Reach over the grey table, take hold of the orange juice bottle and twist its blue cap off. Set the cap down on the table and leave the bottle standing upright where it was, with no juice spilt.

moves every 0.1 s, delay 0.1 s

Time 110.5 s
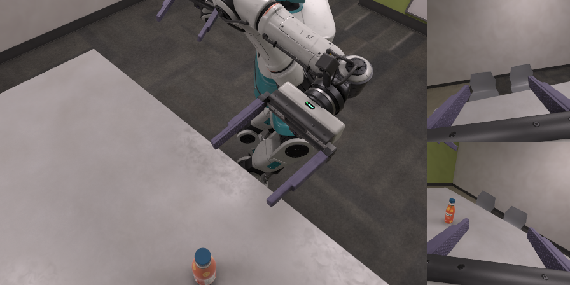C555 R472636449456523413411477539128e495682551 L509611311424523440438498578128e511590408

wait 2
L500502499501499500500
L500504498502498499500
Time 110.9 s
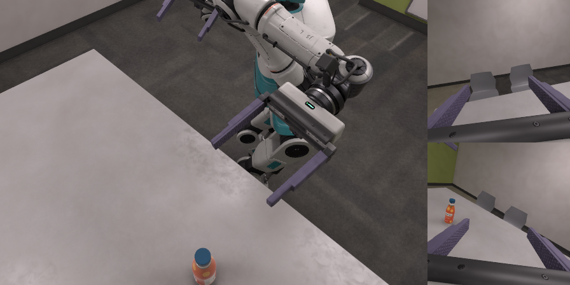C555 R472636449456523413411477539128e495682551 L509611310424523439437498578128e511590408

L499506497503498498500
L499509496504497498500
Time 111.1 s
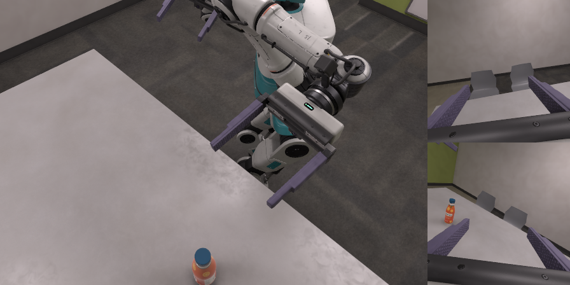C555 R472636449456523413411477539128e495682551 L508612310425525439436497577128e510590408

L499512494505495498500
L499515493506494497500e486512499
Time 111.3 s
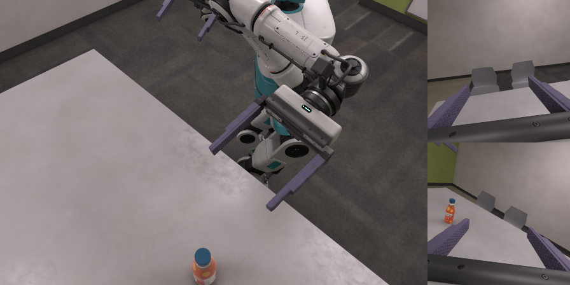C555 R472636449456523413411477539128e495682551 L508615309428529437433495574128e508592408

L499517493506493497500e484514498
L501519491507491496500e483515499
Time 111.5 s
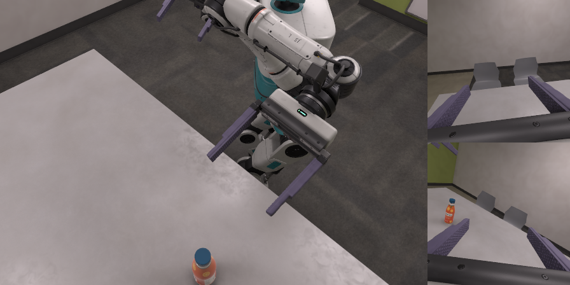C555 R472636449456523413411477539128e495682551 L508618307432533435429493570128e505595408

L503520490508490496500e483517499
L504522490508488496500e482520499
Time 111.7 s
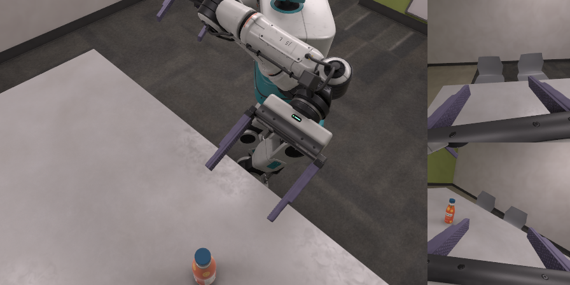C555 R472637449456523413411477539128e495682551 L509623305438540432424492564128e501599407

L505523489507487496500e481523500
L507523489507486495500e480526499
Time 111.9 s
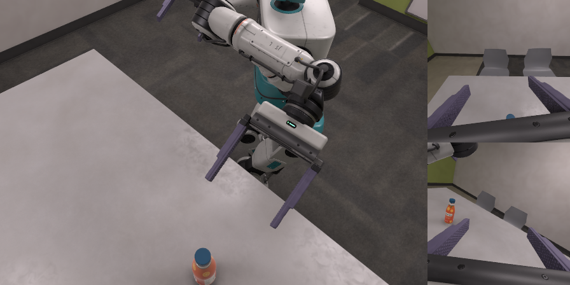C555 R472636449456523413411477539128e495682551 L510628302446545429418491556128e497603407

L510524488506484495500e480529499
L513523488505482495500e480531499
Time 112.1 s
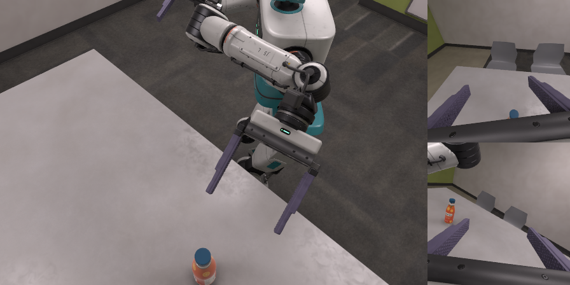C555 R472636449456523413411477539128e495682551 L512633300457551425411492545128e492610407

L515522488504481495500e481534498
L518520488502480495500e482537498
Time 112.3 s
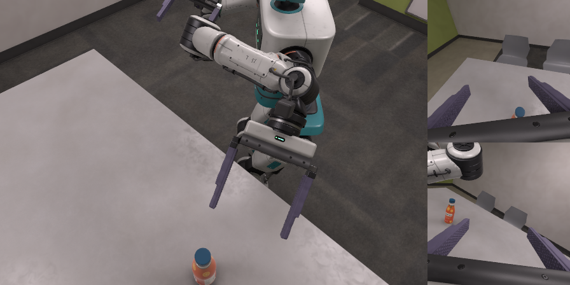C555 R472636449456523413411477539128e495682551 L515638297470554422405494532128e488617406

L521518488500479495500e483541498
L523515488498478495500e485544497
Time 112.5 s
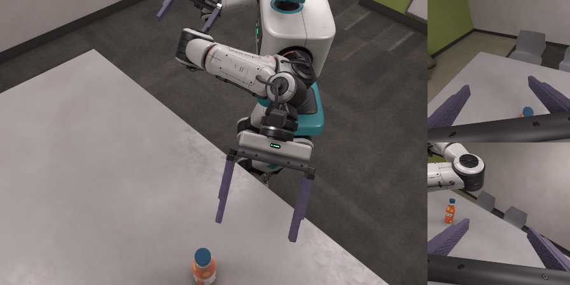C555 R472636449456523413411477539128e495682551 L520642295485556418401497516128e485626406

L523512489495478495500e488547497
L524507490493479495500e490547498
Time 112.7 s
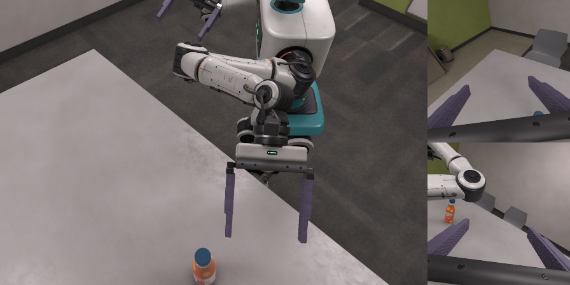C555 R472637449456523413411477539128e495682551 L525644292501553415400501500128e482636405

L524502492490479496500e494550496
L524498492487480496500e497552497
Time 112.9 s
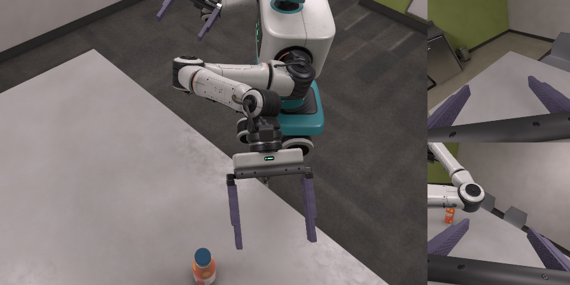C555 R472636449456523413411477539128e495682551 L530645290516547413401504484128e480646404

L523494493484481495500e501554497
L520488495481484495500e506554495
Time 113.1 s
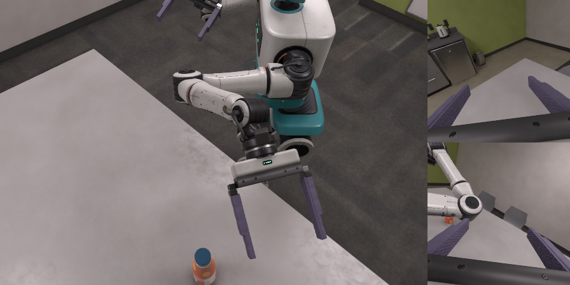C555 R472637449456523413411477539128e495682551 L535644289531535412405504469128e481658403

L516484496479486495500e510555495
L511481498477489495500e514554496
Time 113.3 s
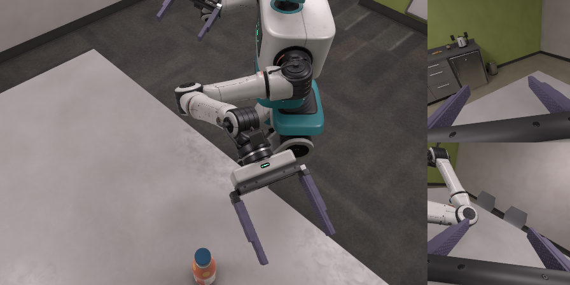C555 R472636449456523413411477539128e495682551 L539640288541520411409502458128e482670402

L505478499476493494500e518553496
L500476501475496494500e523552495
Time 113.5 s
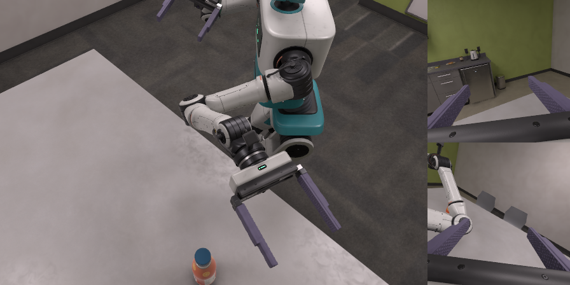C555 R472637449456523413411477539128e495682551 L540636287547502412412498453128e486681401

L495475503474499493500e528551494
L488476504474503493500e532549494
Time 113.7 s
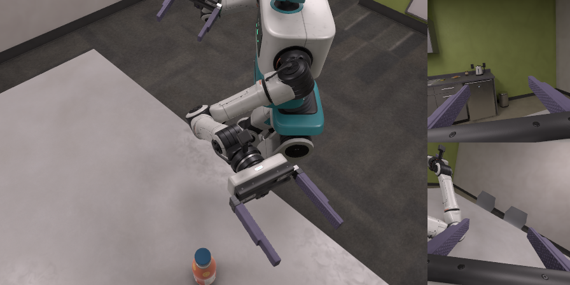C555 R472636449456523413411477539128e495682551 L539630288547483414412493453128e492692400

L480478505475508492500e536546494
L474480507476512492500e540543494
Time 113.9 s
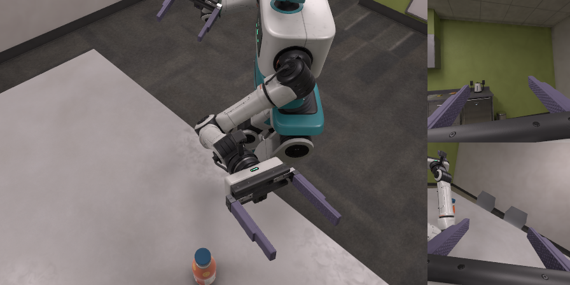C555 R472636449456523413411477539128e495682551 L535625289541464416409490460128e500702399

L470484508478514491500
L465490509480517490500
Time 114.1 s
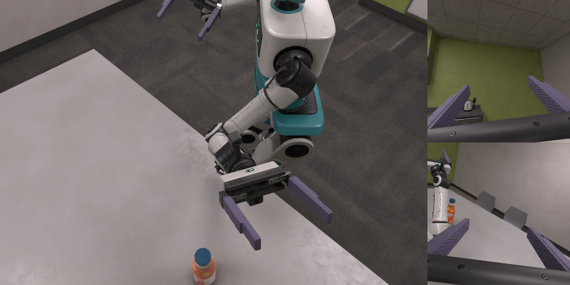C555 R472636449456523413411477539128e495682551 L529621291530447420405490471128e509710398

L461496510483520490500
L459502510486522489500
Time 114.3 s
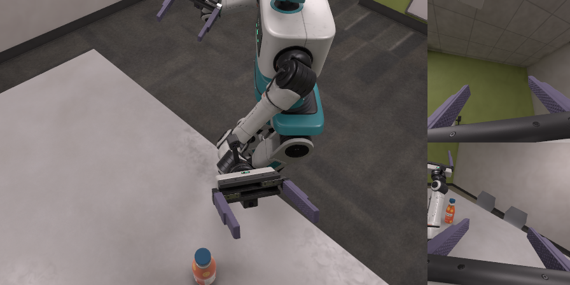C555 R472636449456523413411477539128e495682551 L520620293513435425401495487128e519717396

L457509511489524488500
L457516511493525487500
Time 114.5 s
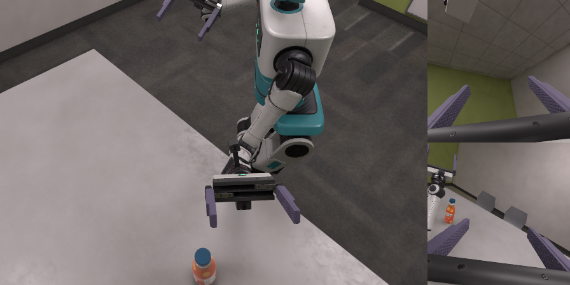C555 R472636449456523413411477539128e495682551 L511622296494429430400504505128e531723394

L458522512497524487500e547512495
L460529512500524487500e548509495
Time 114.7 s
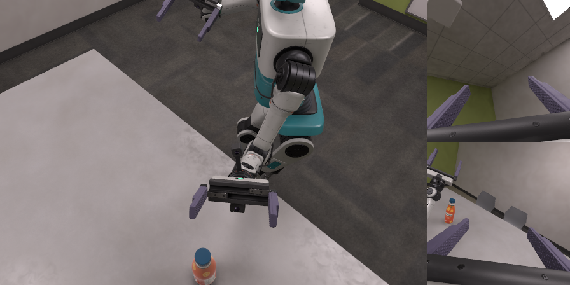C555 R472636449456523413411477539128e495682551 L501627298475429435404514523128e541725393

L463535511502524486500e551505494
L467544509506523484500e551502494
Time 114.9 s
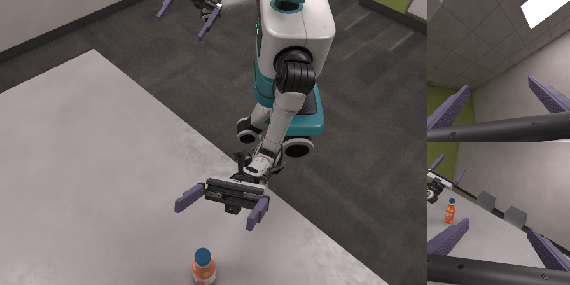C555 R472636449456523413411477539128e495682551 L493634301456433440411523540128e552727392

L473550508510521484500e549499496
L479556506513519484500e547496498
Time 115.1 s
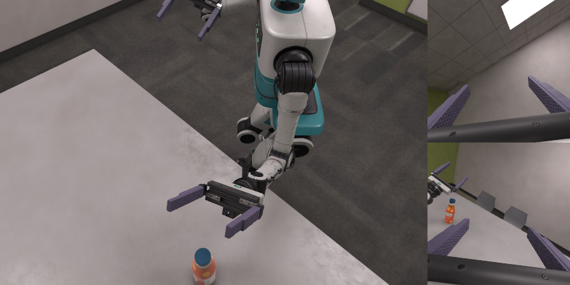C555 R472637449456523413411477539128e495682551 L487645303439443444422530555128e563726391

L486559505515516485500e544493500
L493560504517514485500e542491500
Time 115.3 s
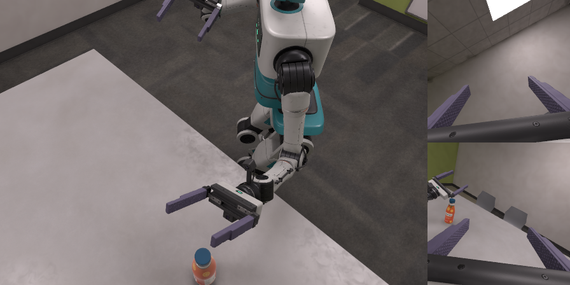C555 R472636449456523413411477539128e495682551 L484658304427457447433531567128e573725391

L499560504517512485500e539489500
L505557504517509485500e536488500
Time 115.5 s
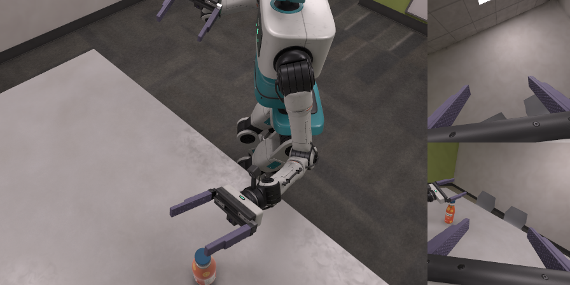C555 R472636449456523413411477539128e495682551 L483671305418473450444529577128e582723391

L509554503517507485500e534486499
L513550503517505486500e531485498
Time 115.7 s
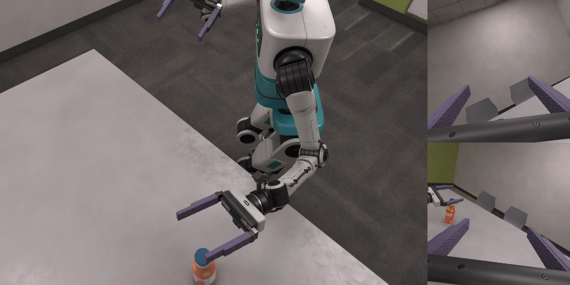C555 R472636449456523413411477539128e495682551 L485683306413489452451525584128e589720391

L516547503517504487500e528485499
L518543503515502488500e525485499
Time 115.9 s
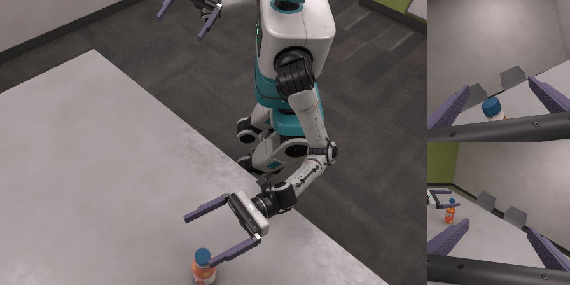C555 R472637449456523413411477539128e495682551 L489693306411503454456518588128e595717390

L520538502514500489500e523485499
L520534502513500490500e520485499
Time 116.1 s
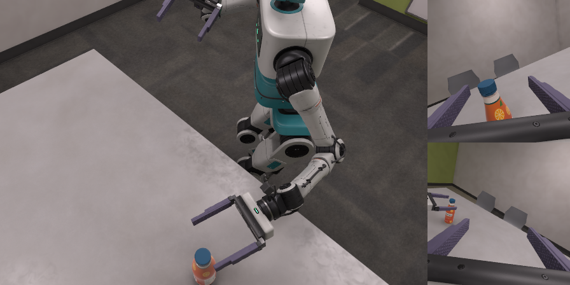C555 R472637449456523413411477539128e495682551 L493702307412515456457512589128e600713391

L520529502512499491500e517486499
L519525501510498491500e515488499
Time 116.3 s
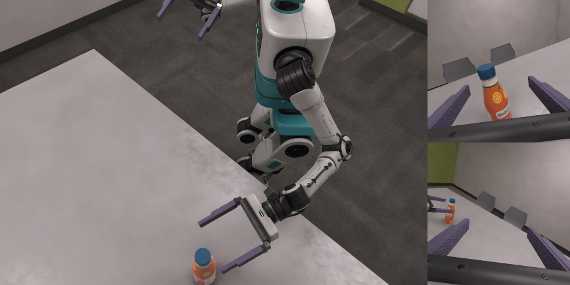C555 R472636449456523413411477539128e495682551 L498708307413525457457507590128e604710391

L517521501508498492500e512489499
L514517501507499494500e510491499
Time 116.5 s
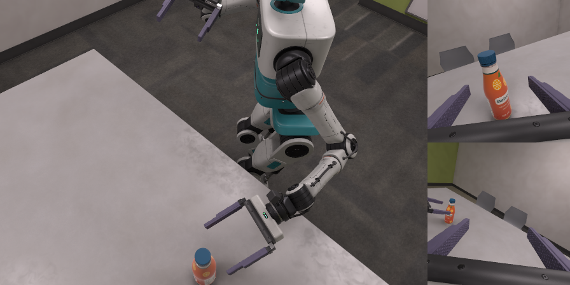C555 R472636449456523413411477539128e495682551 L501713307416533458456504590128e607708390

L512514500506499496500e508493499
L509510500504499497500e506495499
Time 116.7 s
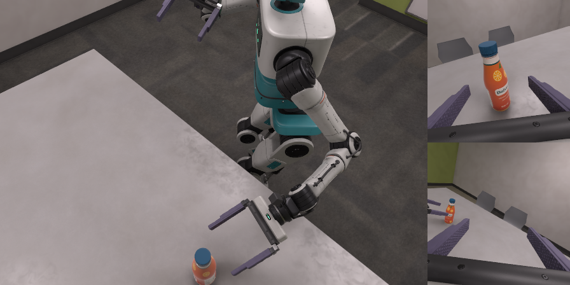C555 R472637449456523413411477539128e495682551 L504716307417538459456501590128e609706390

L506505500502499497500
L503502501
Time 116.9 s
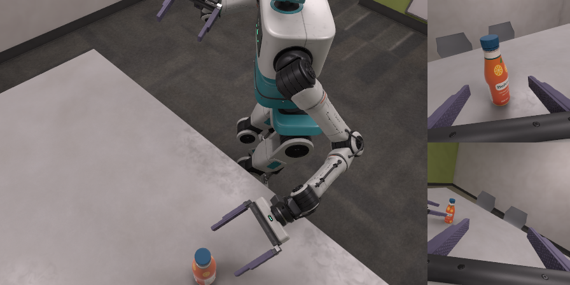C555 R472636449456523413411477539128e495682551 L506718307418540459455500589128e610706390

hold
L500501500
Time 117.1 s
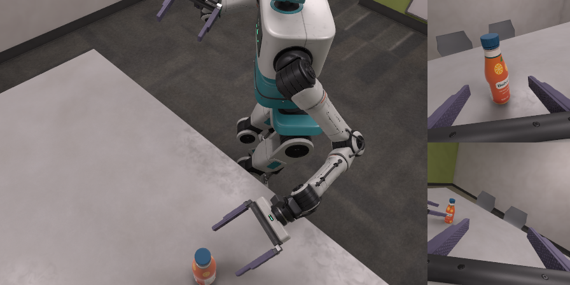C555 R472636449456523413411477539128e495682551 L506718308419541459455500589128e610705390

hold
hold
L495504496
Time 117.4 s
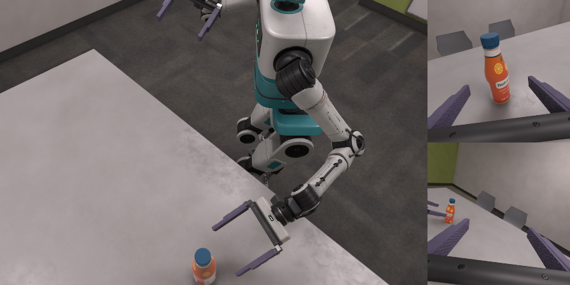C555 R472636449456523413411477539128e495682551 L506718308419541459455500589128e610705390

L489509491
L483514488
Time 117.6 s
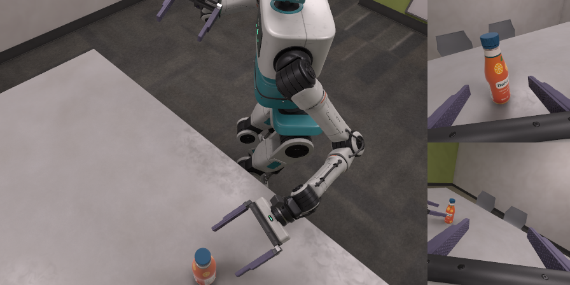C555 R472636449456523413411477539128e495682551 L504719306419541459455501589128e608707388

L479517487
L477518487
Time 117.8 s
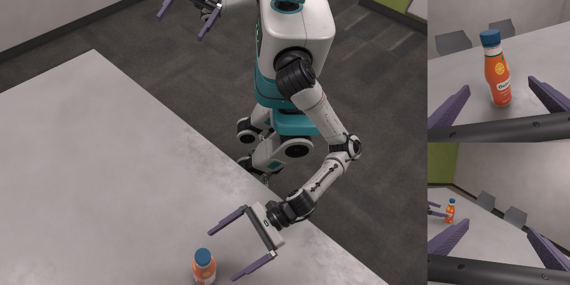C555 R472636449456523413411477539128e495682551 L500722304419541459455500589128e604709385

L477519488
L478518488
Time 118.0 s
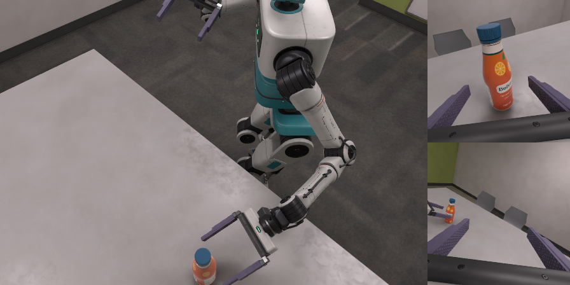C555 R472636449456523413411477539128e495682551 L495727301418541459455500589128e600711382

L480516489500499500491
L485512492
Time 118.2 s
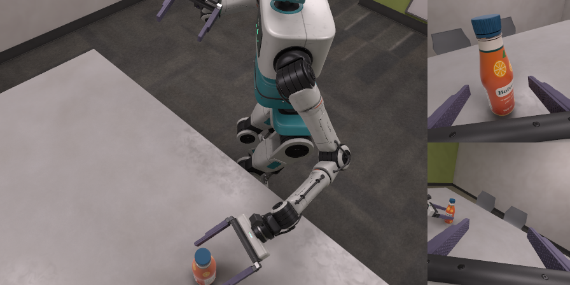C555 R472636449456523413411477539128e495682551 L490730298419541459455500589128e595713380

L490507495
L495503498
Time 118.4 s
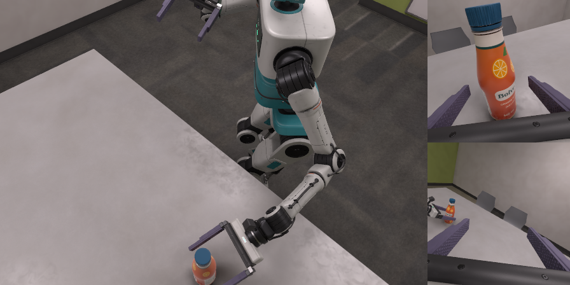C555 R472636449456523413411477539128e495682551 L487733297419541458454500589119e593713379

L499501500500500500491
hold
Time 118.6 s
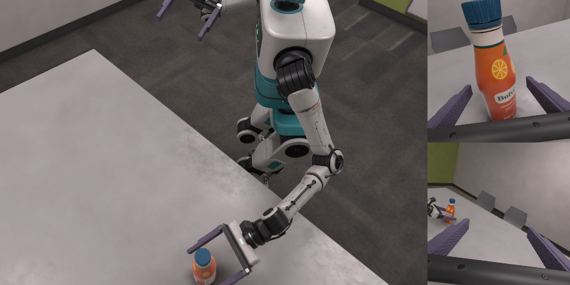C555 R472636449456523413411477539128e495682551 L486733296419541458454500589110e593714379

L500500500500500500491
hold
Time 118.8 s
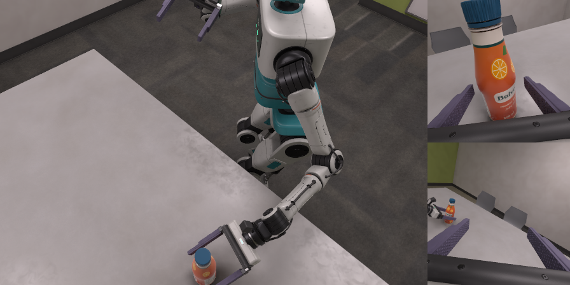C555 R472636449456523413411477539128e495682551 L487733296419541458454500589101e593714379

L500500500500500500491
hold
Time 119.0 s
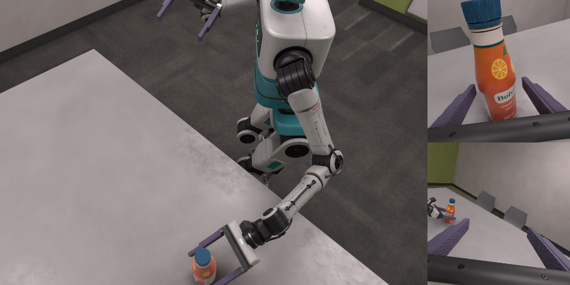C555 R472636449456523413411477539128e495682551 L486733296419541458454500589092e593714379

L500500500500500500491
hold
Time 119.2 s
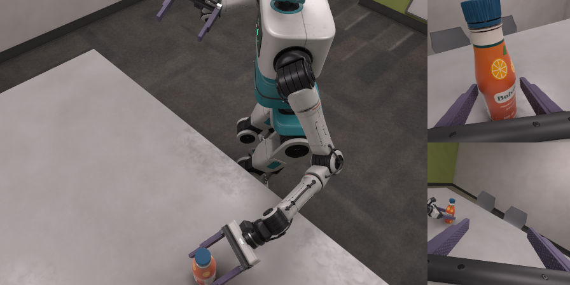C555 R472636449456523413411477539128e495682551 L486733296419541458454500589083e593714379

L500500500500500500491
hold
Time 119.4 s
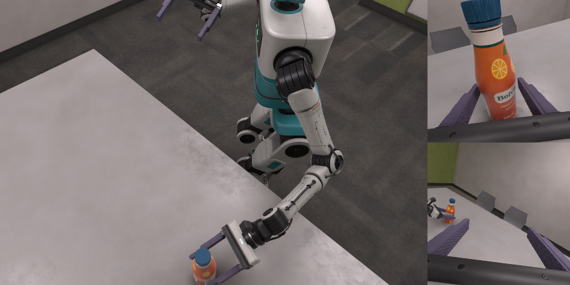C555 R472636449456523413411477539128e495682551 L486733296419541458454500589074e593714379

L500500500500500500491
hold
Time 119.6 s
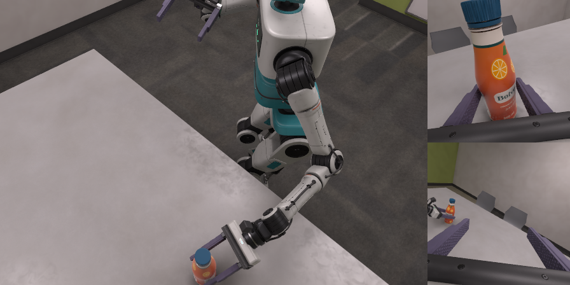C555 R472636449456523413411477539128e495682551 L486733296419541458454500589066e593714379

L500500500500500500491
hold
